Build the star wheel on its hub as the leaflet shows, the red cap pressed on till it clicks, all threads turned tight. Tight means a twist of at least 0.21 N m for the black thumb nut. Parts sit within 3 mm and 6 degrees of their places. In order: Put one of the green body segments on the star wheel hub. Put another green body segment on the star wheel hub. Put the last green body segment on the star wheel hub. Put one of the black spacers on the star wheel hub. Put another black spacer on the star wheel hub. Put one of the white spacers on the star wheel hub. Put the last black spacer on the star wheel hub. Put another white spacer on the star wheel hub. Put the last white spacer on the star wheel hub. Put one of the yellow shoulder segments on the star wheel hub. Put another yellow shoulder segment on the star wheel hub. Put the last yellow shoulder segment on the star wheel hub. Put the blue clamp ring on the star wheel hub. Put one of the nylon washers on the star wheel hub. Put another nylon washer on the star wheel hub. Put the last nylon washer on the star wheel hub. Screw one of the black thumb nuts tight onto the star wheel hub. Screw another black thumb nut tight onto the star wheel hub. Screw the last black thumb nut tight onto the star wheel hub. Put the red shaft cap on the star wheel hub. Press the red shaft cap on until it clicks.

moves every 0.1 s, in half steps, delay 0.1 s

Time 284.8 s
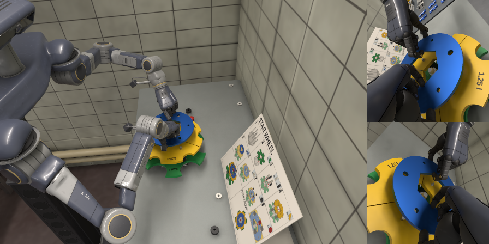C544 R467700425510600499523498597027t517519608i517577608m506545563r490543556l478542551e438676329 L465700463510599502465502594028t514482608i516423608m506455563r490457556l478458551e390653531

hold
hold
R498508497499500503500 L496506493501496504500
R498518494500500507500 L495514489500494507500
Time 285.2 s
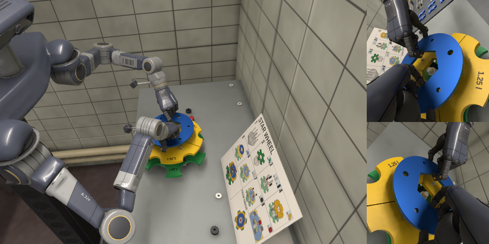C544 R467700425510600500523498597027t517519608i517577608m506545563r490543556l478542551e437676329 L465701463510599502465501594028t514482608i516423608m506455563r490457556l478458551e390654531

R500518493501500504500 L496516491499494506500t506476489i503523491
R499514496 L497514492e506500498
R498512497 L498512494
R496512498 L497510495500496500500
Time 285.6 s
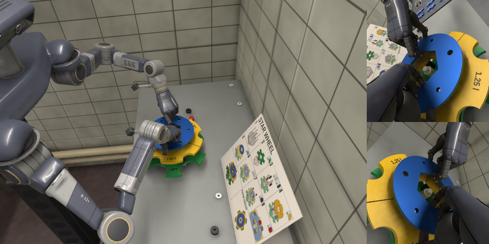C544 R467704424507600500522499598027t517519608i517577608m506545563r490543556l478542551e436678329 L464705462506600502465500594027t514481608i516423608m506455563r490457556l478458551e391654530

R497512499 L499510496
R497512499 L499510496
L498506494
hold
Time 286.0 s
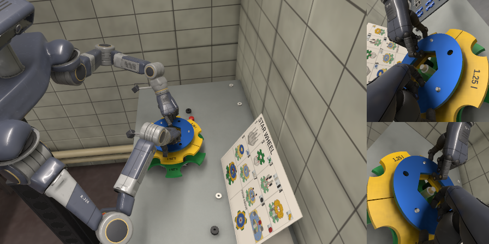C544 R467707424507600500522499598027t517519608i517577608m506545563r490543556l478542551e435679329 L464707462506600503465500594027t514481608i516423608m506455563r490457556l478458551e391656530

hold
R497508499e499498498 L498508494
R497518499 L498516494
R499518498 L498518494
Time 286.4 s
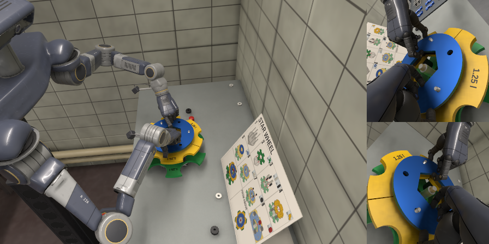C544 R467709424507600500522499598027t517519608i517577608m506545563r490543556l478542551e434679329 L464709462507600503465500594027t514481608i516423608m506455563r490457556l478458551e391656530

R497514499 L498514494
R497508499
hold
L498498494
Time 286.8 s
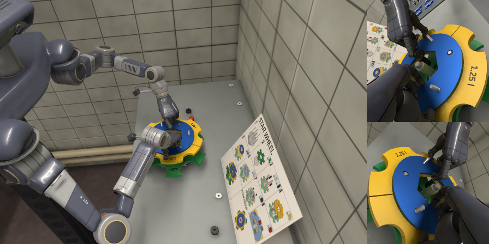C544 R467711424507600500522499598027t516519608i517577608m506545563r490543556l478542551e433681328 L464711462506600503465500594027t514481608i516423608m506455563r490457556l478458551e391658529

hold
Rt504518492i501482494 L499500496t506481492i503518494
Rt501507498i500493499 L499498496t502493498i501507499
Rt500499500i500501500 Lt500501500i500499500
R499498498t500498500i501502500 L497496495t499502500i499498500
R498498497t499497500i500503503 L497496495t499503500i499497502
R498496497t499497500i500504505 L498496497t499503500i499496505
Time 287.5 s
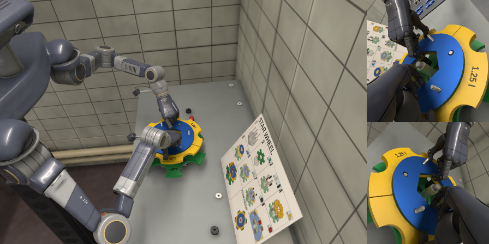C544 R467711424507600500522498597031t516517608i517579609m506545563r490543556l478542551e433681329 L464711462506600502464500593030t514484609i516422608m506455563r490457556l478458551e390658529

R498496497t499497500i499502503 L498494497t499503500i499498502
R501490497t500497501i500499498m500499503r500499502l500499502 L498490497t500503500i500500499m500500501r500500501
R501486497t500499501i499498497m500499507r500499504l501498503 L499482498t501501501i501502498m500501505r500503503l500500503
R498488497m500498507l501498506 L497470499i500501499m500500506r500502506l501502505
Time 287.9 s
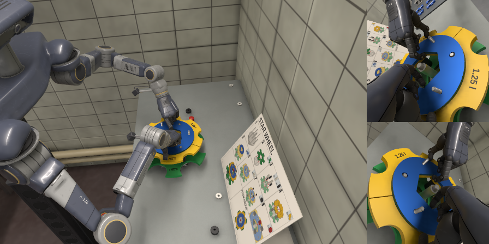C544 R467710424507600500523499597035t515513609i517581612m506544564r490543556l478542551e434680329 L464710461506600502463500593035t513487609i515419611m506455563r490457556l478458551e391657529

Rt500501500m500500506r500499506l500500504 L494456502498500501500t501499500m500500506r500501504l501502506
Rm500500504l500500503 L486440504493496500500t501499500m500500506r500500503e487478509
R499500498m500501503r500499504l500500502 L479426509490492499500m500501505r500500502e472476511
Rm500500502 L472418511490492499500t501499500r500500502l500500502e464478511
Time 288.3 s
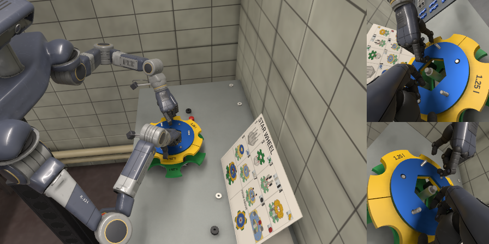C544 R467708424507600500523499597034t515513609i516580610m506543572r490541563l478540557e434680329 L463701462506600500462502592034t514487609i515420610m506456571r490459561l479460557e389654531

R497496499r500500502l500500501 L468414514489492498500r500500502e461478509
R496482498m500500501l500500501 L468414514489494498500m500500501r500500502e458480509
R498466497r500500501 L468418514488494500500r500500502l500501501e461482506
R499454498 L472426511488492500500r500500502e469482504
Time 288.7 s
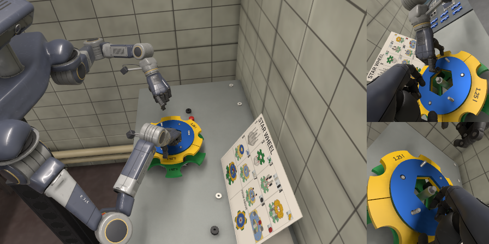C544 R467707424507600500523499597034t515513609i516580610m506543574r490541566l478540559e435679329 L457682465508599492457510589033t515486609i515420610m506457574r490460564l478460559e380649533

R497450499l501499501 L477438508489492498500e468490502
R499456498 L480452506489494498500l501500500
R499466498 L484464505490494499500
R497482499 L491480501494496499500
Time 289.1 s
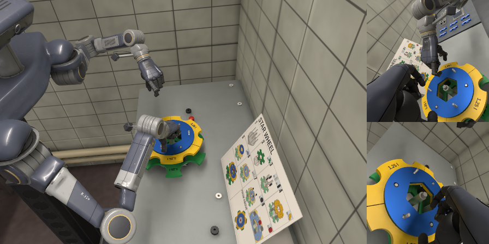C544 R467697424507600500523499597034t515513609i516580610m506544574r490540566l479539560e439675329 L452668467510598484452519586033t515486609i515420610m506457574r490460566l478461560e372647533

hold
R498498497
hold
hold
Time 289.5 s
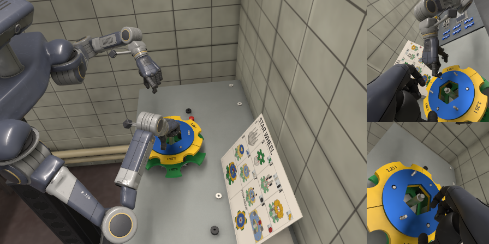C544 R467695424507600500523499597034t515513609i516580610m506544574r490540566l479539560e440673330 L451666467511598482450521584033t515486609i515420610m506457574r490460566l479461560e371647533

hold
R498500497
R497500495 L498498497
R497500495
R498500497 L498498497500500500500
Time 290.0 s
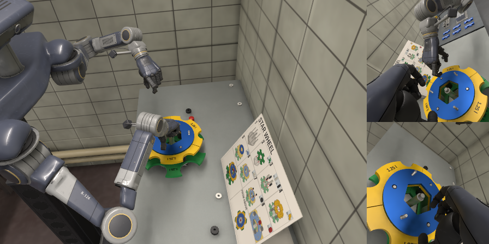C544 R467695424507600500523499597034t515513609i516580610m506544574r490540566l479539560e440674329 L451666467511598482450521584033t515486609i515420610m506457574r490460566l479461560e371647533

hold
hold
B502503500
B508511500
B516522500
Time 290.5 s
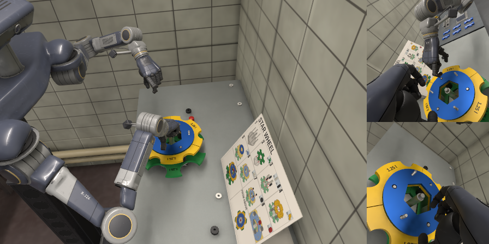C544 R467695424507600500523498597034t515513609i516580610m506544574r490540566l479539560e440674330 L452666467511598482450521584033t515486609i515420610m506457574r490460566l479461560e371647533

B523533501
B529542501
R504502509498500501500 B533547501
B535549501
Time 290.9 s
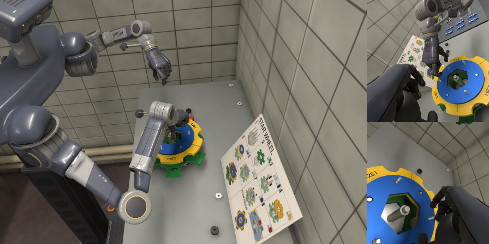C544 R477695440507600500523498597034t515513609i516580610m506544574r490540566l479539560e449674344 L462666484511598482450521584033t515486609i515420610m506457574r490460566l479461560e380647547

B534547501
B531543501
B525536501
B518527501
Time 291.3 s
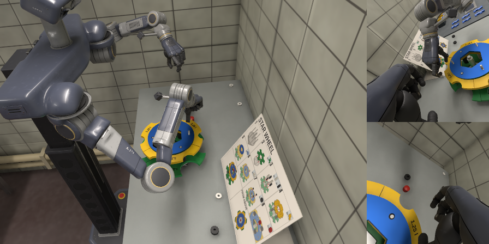C544 R491695462507600499522499598034t515513609i516580610m506544574r490540566l479539560e463674365 L476666506511598482450521584033t515486609i515420610m506457574r490460566l479461560e393647568

B511515500
hold
hold
hold
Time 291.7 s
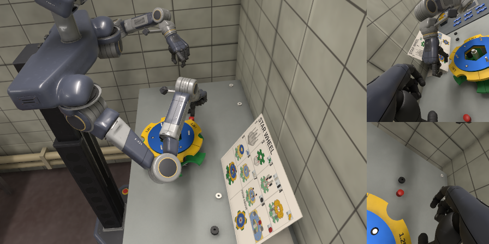C544 R495695468507600499522499598034t515513609i516580610m506544574r490540566l479539560e468674373 L479666511511598482450521584033t515486609i515420610m506457574r490460566l479461560e398647577

hold
hold
hold
hold
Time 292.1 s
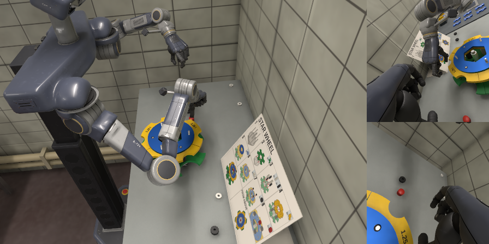C544 R495695467507600500522499598034t515513609i516580610m506544574r490540566l479539560e468674373 L479666511511598482450521584033t515486609i515420610m506457574r490460566l479461560e398647576

hold
hold
hold
R505504478500494500500t501505498i501495498
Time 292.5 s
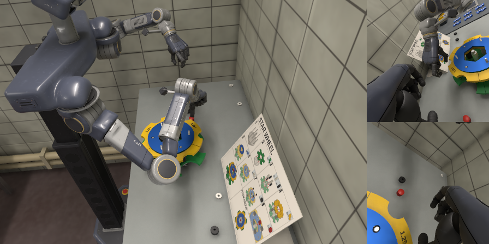C544 R495695467507600500522499598034t515513609i516580610m506544574r490540566l479539560e468674373 L479666511511598482450521584033t515486609i515420610m506457574r490460566l479461560e398647576

R511512455501488502500
R514518431501484502500t501505498
R518520414499484503500i500496500
R521522405499486503500i500498499
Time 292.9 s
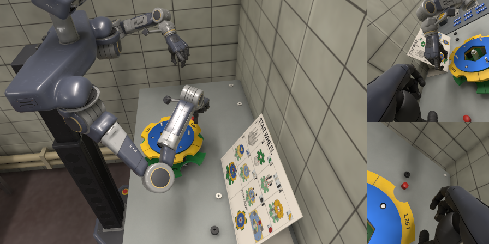C544 R497698456506600500513499599026t516519607i517575608m506544574r490540566l479539560e463676367 L479666511511598482450521584033t515486609i515420610m506457574r490460566l479461560e398647576

R522524402499486503500t500507498i501493497m500500498r500500498l500500498e460504454
R522526402499484503500t500500499i500498499m499500500r499500500l500500499e465500458
R524524403498484501500t500505499i501494499m500500498r500500498l500500499e468498466
R524524403498484501500t500499501i499502502m500500501r500500501l500500501e474496472
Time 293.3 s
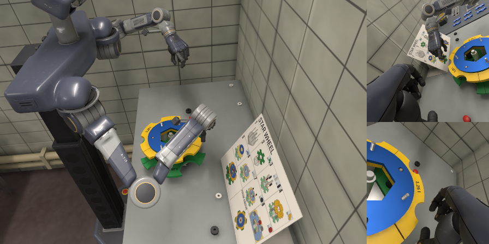C544 R503704435504600501502499600020t517522606i517570606m506544573r490540565l479539559e454677357 L479666511511598482450521584033t515486609i515420610m506457574r490460566l479461560e398647576

R522524402499484503500t500501500i500499500m501500500e479494475
R522526402499486503500t500498501i499503501m500500501e486492478
R523530404498486501500e491490482
R522538406498484501500e497488488
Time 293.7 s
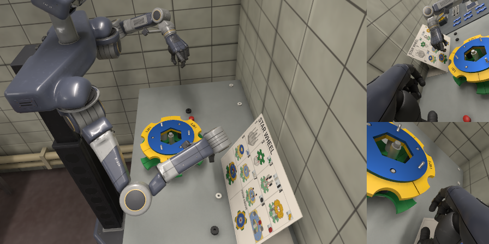C544 R508710414502600501491499600020t516522606i517571607m506544574r490540566l479539559e449676351 L479666511511598482450521584033t515486609i515420610m506457574r490460566l479461560e398647576

R521544412498484501500i500501500e502488492
R518554419498484501500e508490497
R516564430498484501500e512494504
R510570450498486501500e518500512
